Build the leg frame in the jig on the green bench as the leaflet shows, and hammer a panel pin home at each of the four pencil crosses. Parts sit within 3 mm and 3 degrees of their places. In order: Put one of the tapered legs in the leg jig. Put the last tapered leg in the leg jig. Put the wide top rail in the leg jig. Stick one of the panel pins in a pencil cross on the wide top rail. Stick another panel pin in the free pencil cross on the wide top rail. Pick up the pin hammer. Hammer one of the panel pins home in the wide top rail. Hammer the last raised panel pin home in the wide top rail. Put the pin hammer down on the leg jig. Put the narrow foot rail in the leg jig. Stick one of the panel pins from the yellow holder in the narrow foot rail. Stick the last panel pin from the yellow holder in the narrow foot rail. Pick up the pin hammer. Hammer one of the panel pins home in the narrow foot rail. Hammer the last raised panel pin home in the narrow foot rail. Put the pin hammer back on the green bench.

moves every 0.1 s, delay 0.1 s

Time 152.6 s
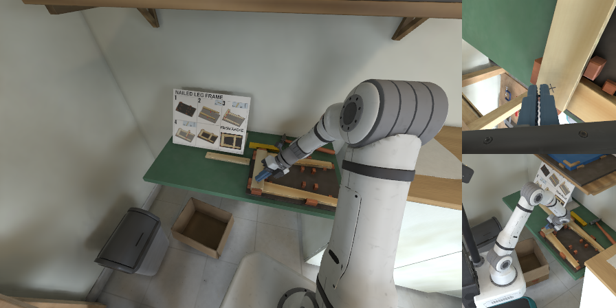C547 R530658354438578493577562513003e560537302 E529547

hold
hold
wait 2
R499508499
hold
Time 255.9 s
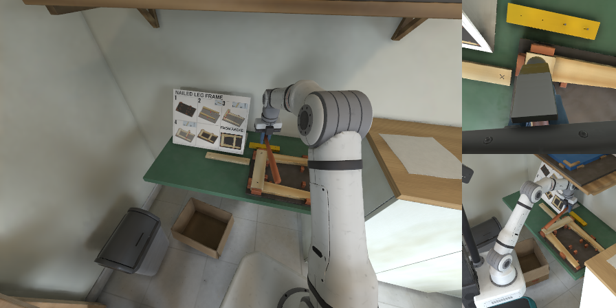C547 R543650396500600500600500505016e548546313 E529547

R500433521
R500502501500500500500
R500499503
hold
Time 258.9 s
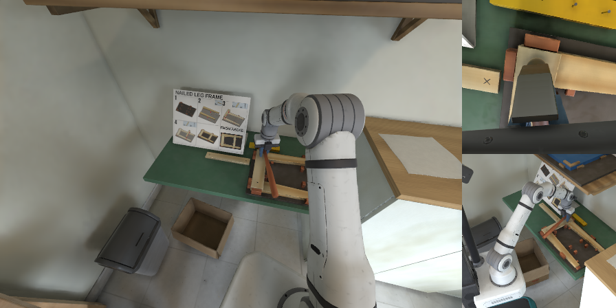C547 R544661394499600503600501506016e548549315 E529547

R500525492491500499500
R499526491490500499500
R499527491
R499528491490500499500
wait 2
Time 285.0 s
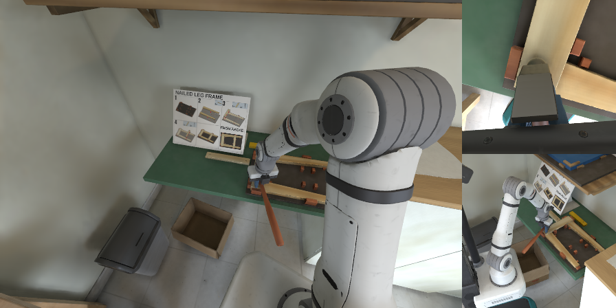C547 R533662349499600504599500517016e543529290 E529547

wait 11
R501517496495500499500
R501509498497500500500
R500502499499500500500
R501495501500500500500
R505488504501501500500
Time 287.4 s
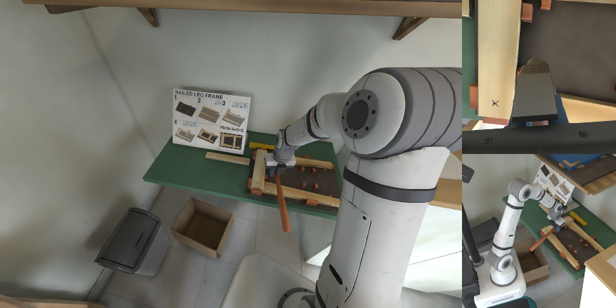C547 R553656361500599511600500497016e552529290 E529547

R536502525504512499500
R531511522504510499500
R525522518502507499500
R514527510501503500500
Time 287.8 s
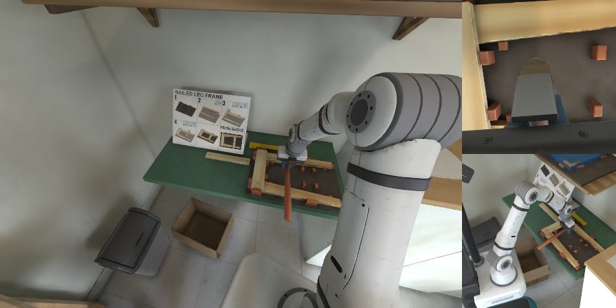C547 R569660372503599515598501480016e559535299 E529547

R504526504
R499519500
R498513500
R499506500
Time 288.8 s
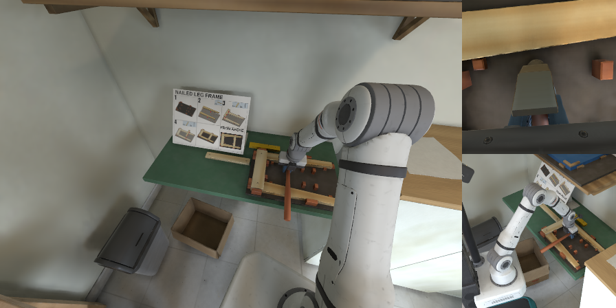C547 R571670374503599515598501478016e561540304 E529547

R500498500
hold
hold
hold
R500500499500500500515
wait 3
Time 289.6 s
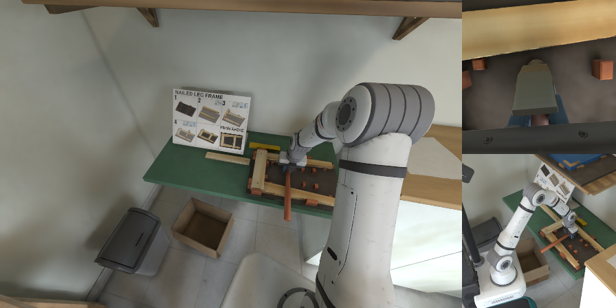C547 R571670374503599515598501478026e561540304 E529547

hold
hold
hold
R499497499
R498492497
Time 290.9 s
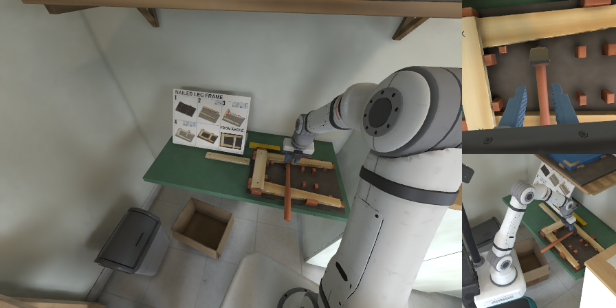C547 R569643370503599516598501478031e558527286 E529547

R488472500498505502500
R478473500496509505500
R474483501495512508500
R474495502494514510500
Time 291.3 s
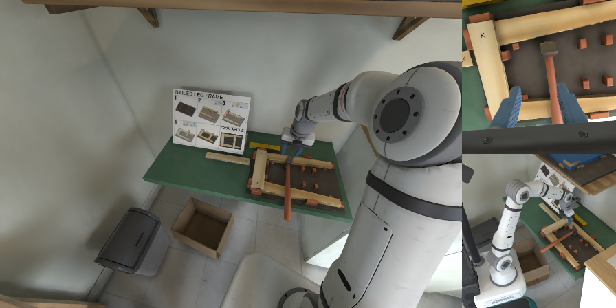C547 R562633370498599512594505468054e555525283 E529547

R475503501493516510500
R476505500493516510500
R477506500494516510500
R477506501494516510500
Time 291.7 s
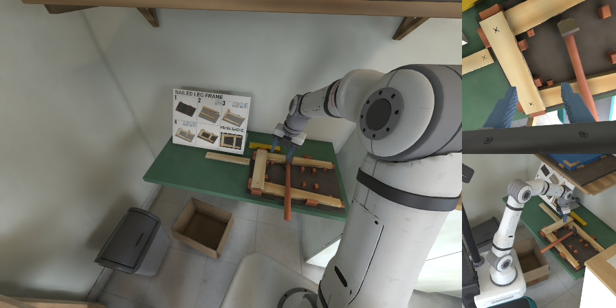C547 R551634370486599504583514446055e555528287 E529547

R477507501494516510500
R477507501494516511500
R478508501494516511500
R478507501494516510500
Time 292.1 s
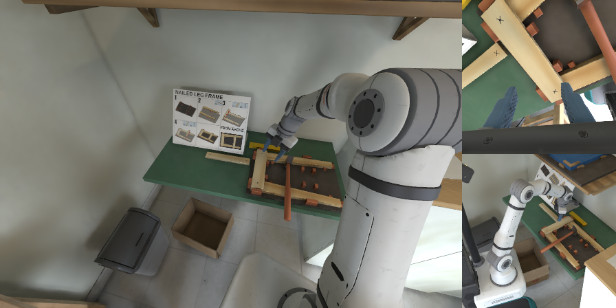C547 R543637370474597500569519430055e554529290 E529547

R478507501494516510500
R478507501494516510500
R478507502494516510500
R477506503493516510500
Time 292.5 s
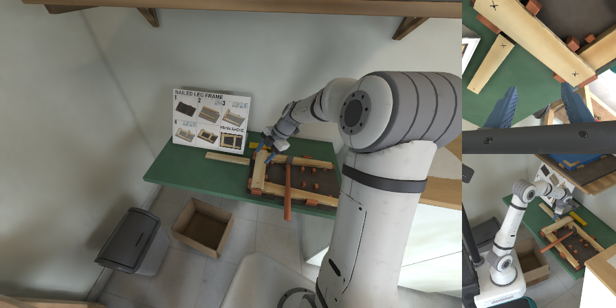C547 R534640371461592500548520414055e554532294 E529547

R477506504493516511500
R478505506494516511500
R479505507494516510500
R479505507494516510500
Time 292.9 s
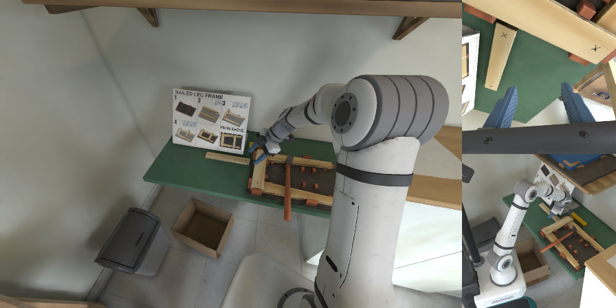C547 R524642373448585502524517404055e553534297 E529547

R480505509494516510500
R480505510494516510500
R480505512494516510500
R478505515494516510500
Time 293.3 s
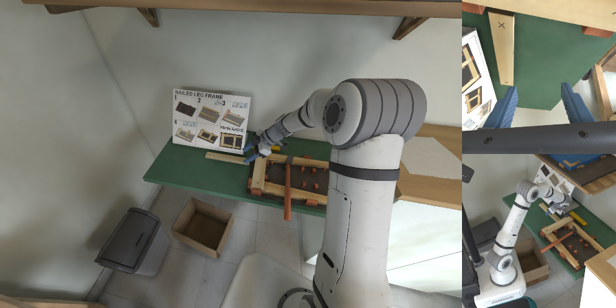C547 R516644377438578507500509400055e552537301 E529547

R474506521494515510500
R471507529495513508500
R469508536497508505500
R470507538
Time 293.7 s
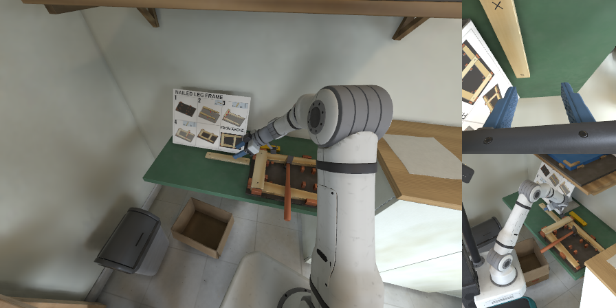C547 R503647389430570515479499402055e548544309 E529547

R476506532
R483504523501501500500
R492501512
hold
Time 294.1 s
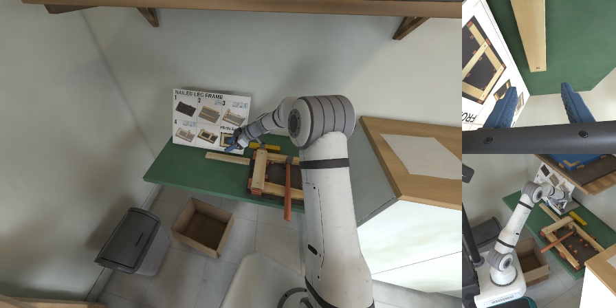C547 R496649399430570515478499403055e545550315 E529547

hold
hold
R500500500
R500502500
R499511499
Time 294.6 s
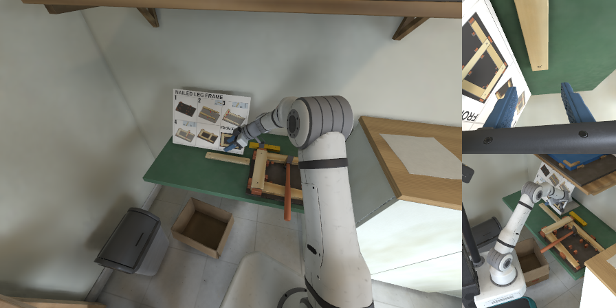C547 R496649399430570516478500403055e544551315 E529547

R498520499
R497529499
R498533500
R498533500
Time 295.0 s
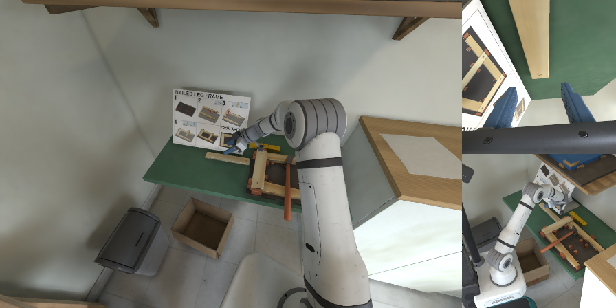C547 R495656399430570516478500403055e544554318 E529547

R499528500
R500522500
R501516500
R501511500
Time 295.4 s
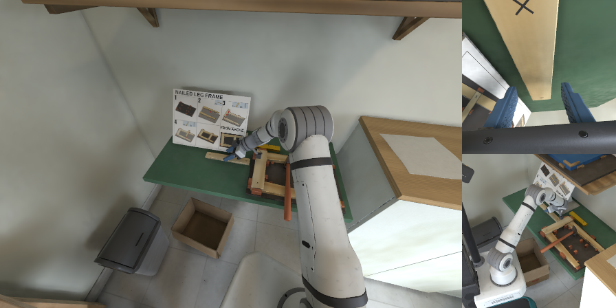C547 R494669399430570516478500403055e543562324 E529547

R501506500
R501503500
R500502500
hold
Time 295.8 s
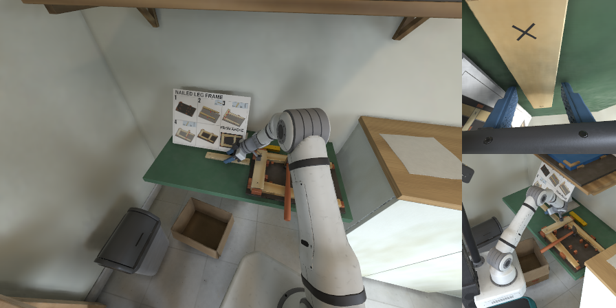C547 R495672399430570516478500403055e543563324 E529547

hold
R500500500500500500460
R500500500500500500460
R500500500500500500460
R500500500500500500460
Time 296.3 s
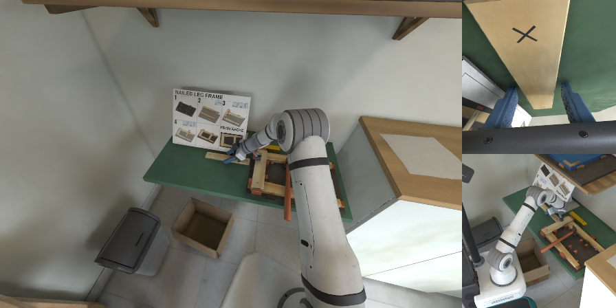C547 R495672399430570516478500403047e543563324 E529547

R500500499500500500460
R500500500500500500490
R500500500500500500490
R500500500500500500490
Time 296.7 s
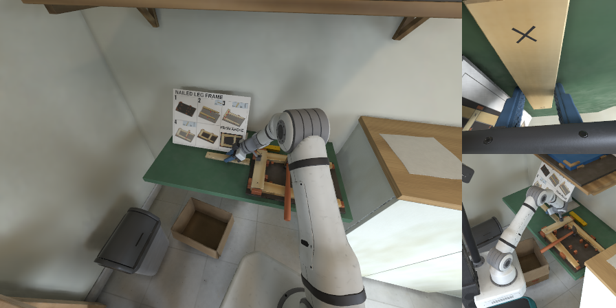C547 R495672399430570516477500403037e543563324 E529547

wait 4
R500492500
R499483500
R500470500
R501462498
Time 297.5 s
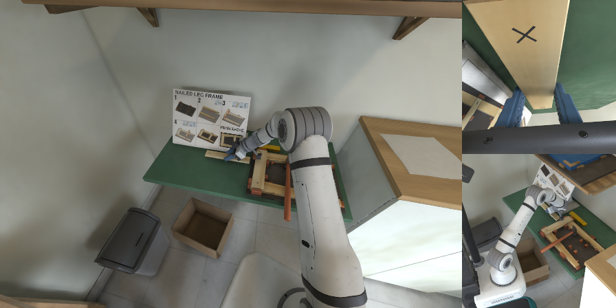C547 R495667399430570516477500403037e543562323 E529547

R507455494
R514452489500499500500
R522454482500494500500
R527462476500490500500
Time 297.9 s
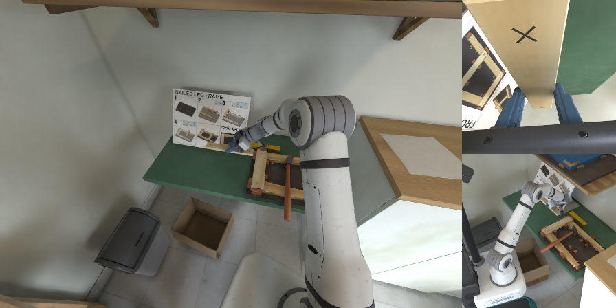C547 R500647395430570515480500402037e547548313 E529547

R530472474500485500500
R529480475499482500500
R528486479499480500500
R527490481499480500500
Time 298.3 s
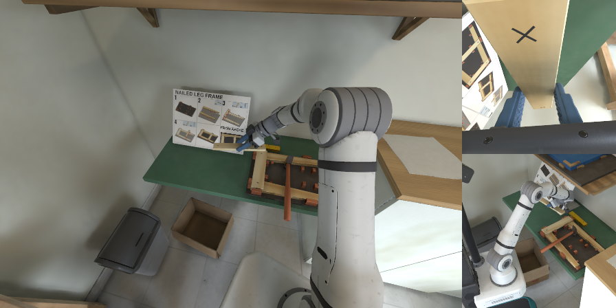C547 R510638386429570501499500400037e552543309 E529547

R529494483500480500500
R532496485500480500500
R533498487500479500500
R532498489500479500500
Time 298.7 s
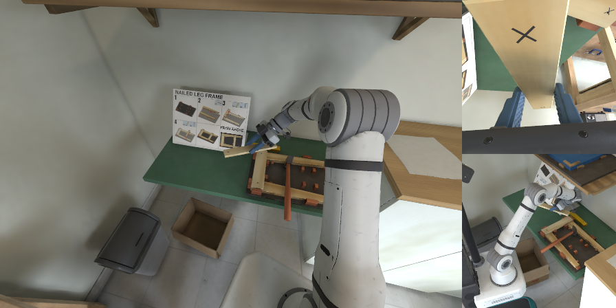C547 R523635379431570481527500404037e557545310 E529547

R532499490499480500500
R533499491499480500500
R534501491500480500500
R534501491500480500500
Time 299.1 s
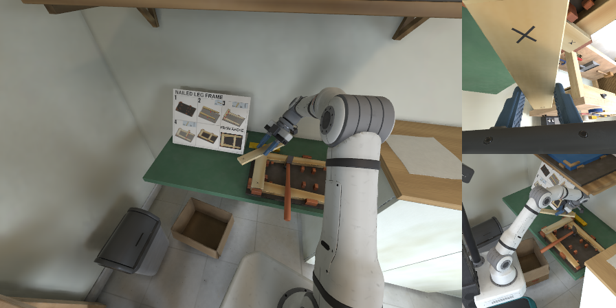C547 R536635374439570462553500415037e561550314 E529547

R534501490500481500500
R534500490500481500500
R534499490500480500500
R534499491500480500500
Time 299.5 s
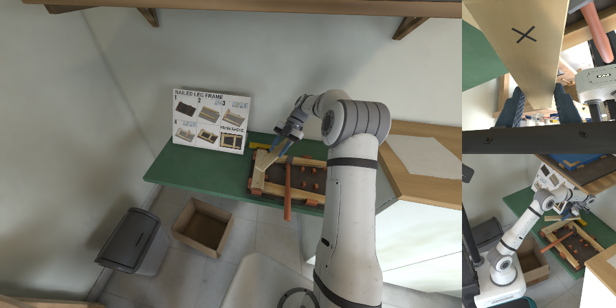C547 R552635369454570446576501435037e565555318 E529547

R534500491500480500500
R535501491500480500500
R537500492500480499500
R541500492500481499500
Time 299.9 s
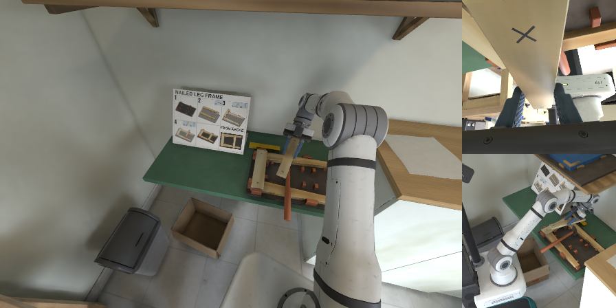C547 R565635366468570436590501456037e567558319 E529547

R547500490500483499500
R552502488500486500500
R552507489500492500500
R547515491
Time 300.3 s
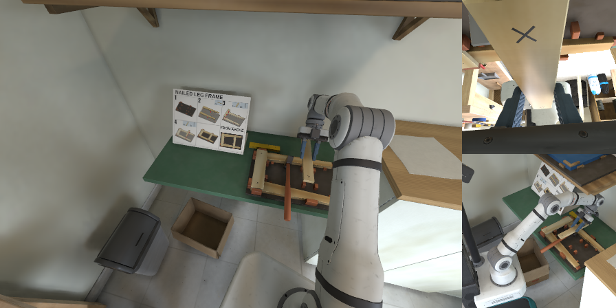C547 R585636362483570431597501477037e572559320 E529547

R528530495
R508542499
R496542501
R496533501
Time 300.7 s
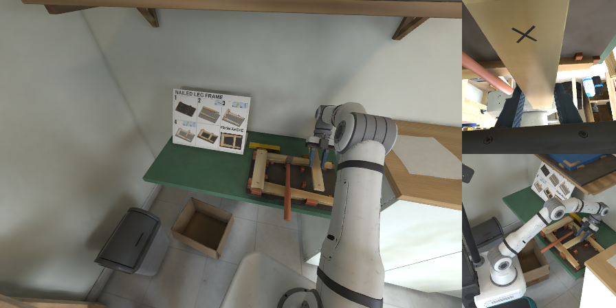C547 R594649360484570430597501478037e578565321 E529547

R498524500
R499518500500500500500
R499510500
hold
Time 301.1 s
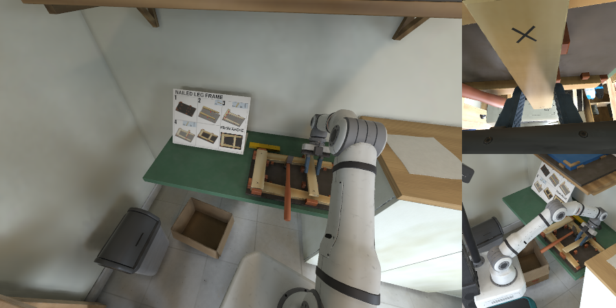C547 R594659360484570430598500478037e579571324 E529547

hold
hold
hold
R501503497497500494500
R502507495493500488500
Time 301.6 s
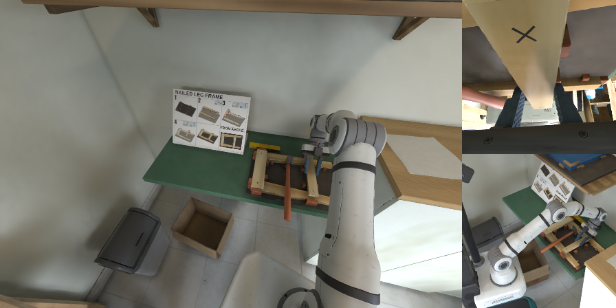C547 R594659360486569429597498478037e578571325 E529547

R501508496493500488500
R500506499496500491500
R501503503
R501502505500499498500
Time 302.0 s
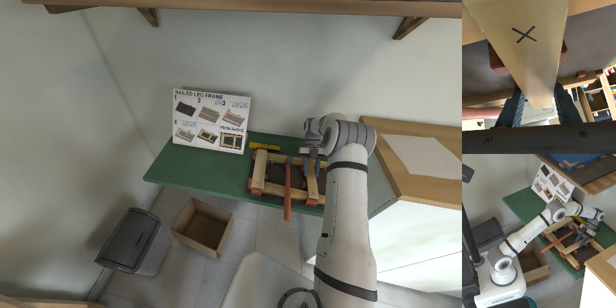C547 R594661359494566425596483478037e576574327 E529547

R501503504502499499500
R499503503504500499500
R498502503
R497500503502499501500
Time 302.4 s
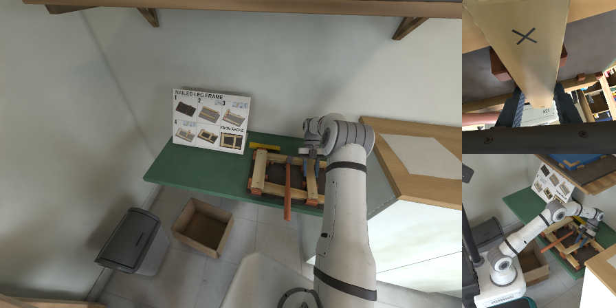C547 R594663360495567426596482478037e576574327 E529547

R496500503502499502500
R497500503502499504500
R499501502503500509500
R499502502504500512500
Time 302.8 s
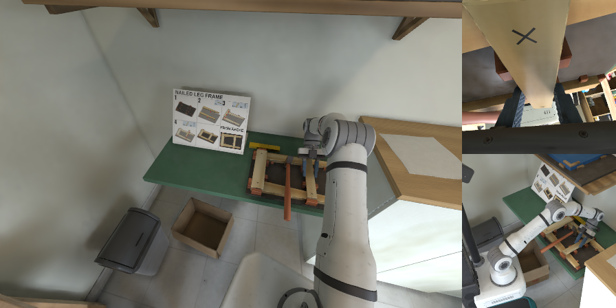C547 R594663360493568427597486478037e576574327 E529547

R500503501503500511500
R500503500502500507500
R500503500
R500502501
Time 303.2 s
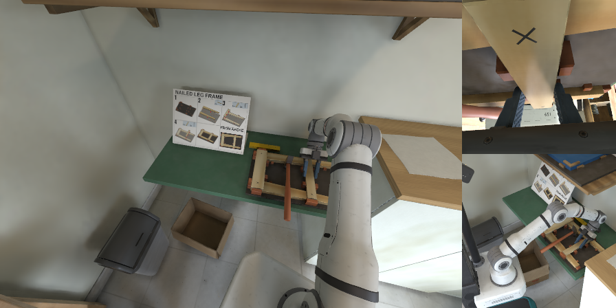C547 R594664360484569430598500478037e579574326 E529547

hold
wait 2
R500500500500500500500
hold
hold
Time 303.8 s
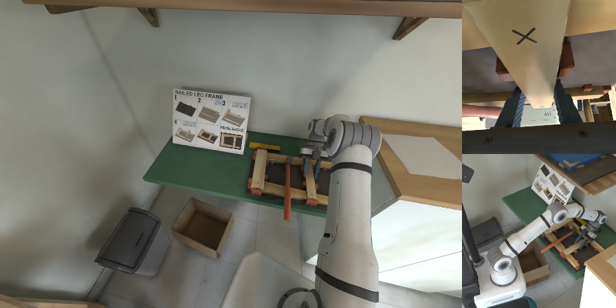C547 R594664360484569430598500478037e579574326 E529547

hold
R500500500500500500516
hold
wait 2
R500500500
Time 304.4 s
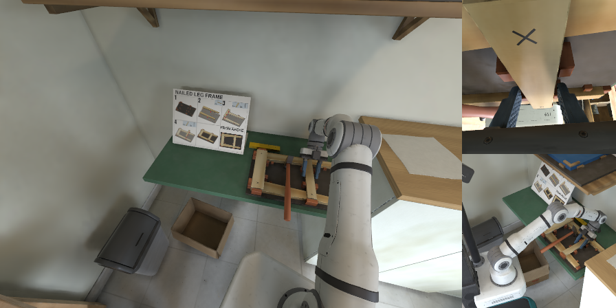C547 R594664360484569430598500478053e579574326 E529547

hold
R500497500
R500490500
R497482503501500500462
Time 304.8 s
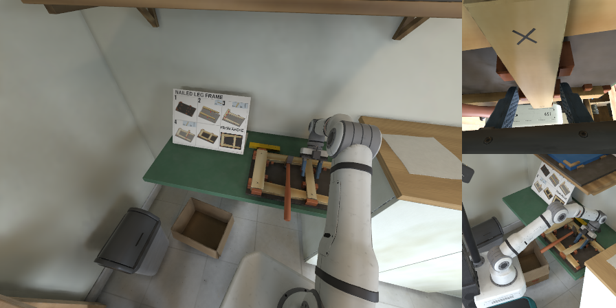C547 R594664360484569430597500478053e579574326 E529547

R490476510502500500500
R483475518505500499500
R477482526510500498500
R474489530515500497500
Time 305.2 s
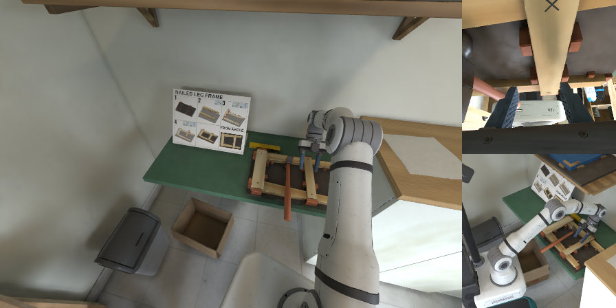C547 R588654367485574435598500478053e575569325 E529547

R474494530518500496500
R476496529519500496500
R477498529519500496500
R478498529519500496500
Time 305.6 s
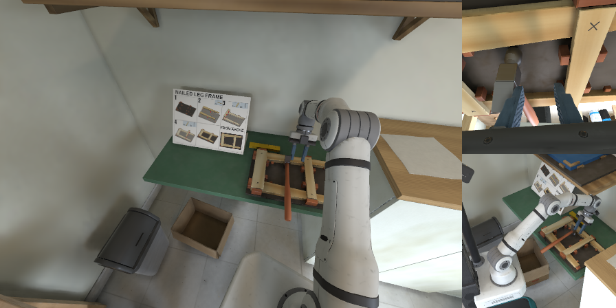C547 R579653378489588453598500478033e569563323 E529547

R478499529519500496500
R478499529519500496500
R478500530519500496500
R478499530518500496500
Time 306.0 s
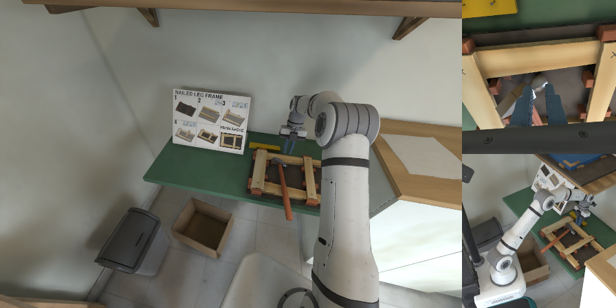C547 R569653392496598481598500478015e561556319 E529547

R478497530518500496500
R477498531518500496500
R475501536516500497500
R477506537511500498500
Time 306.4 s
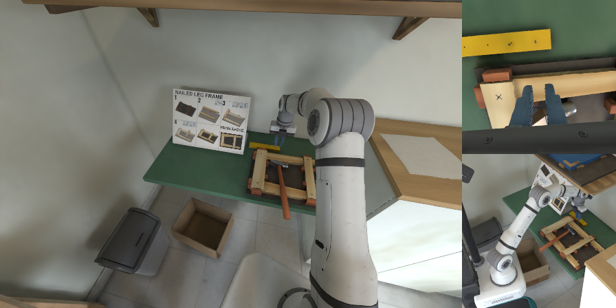C547 R559652406501600505598500478015e555554318 E529547

R484511533
R492514526502500500500
R498514520
R501512513
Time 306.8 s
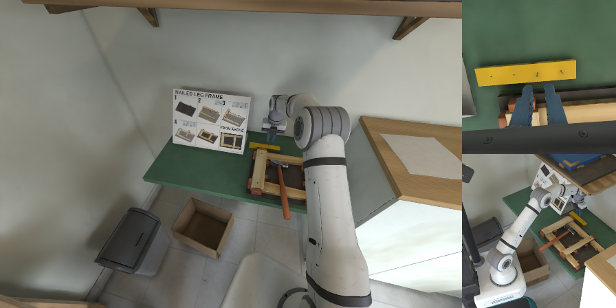C547 R555657416502600509598500478015e553561323 E529547

R501506506
R501501501
R500499500
hold
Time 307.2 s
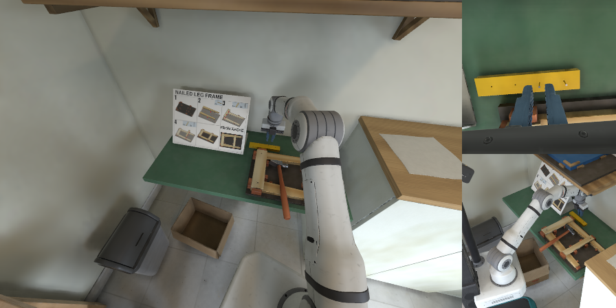C547 R555659419502600509598500478015e553566326 E529547

R500503500
R500509500
R500514501
R499515501
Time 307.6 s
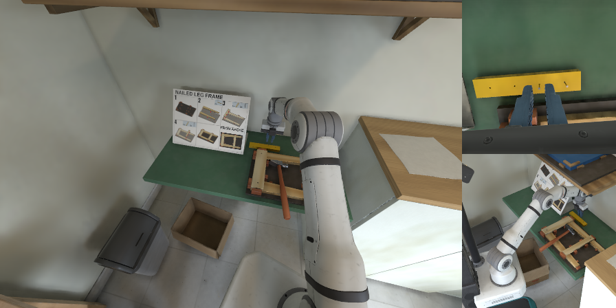C547 R555661419502600509598500478015e553566326 E529547

R499512500
R499508499
R500506499
R500504500
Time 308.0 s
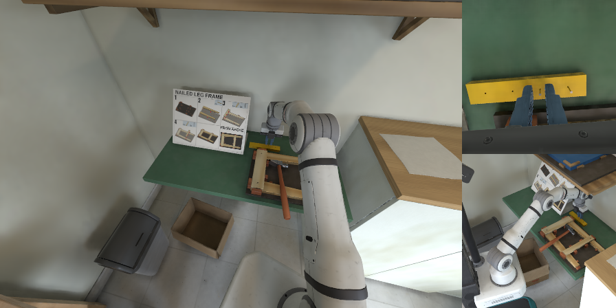C547 R555666419502600509598500478015e553569328 E529547

R501502500
hold
hold
hold
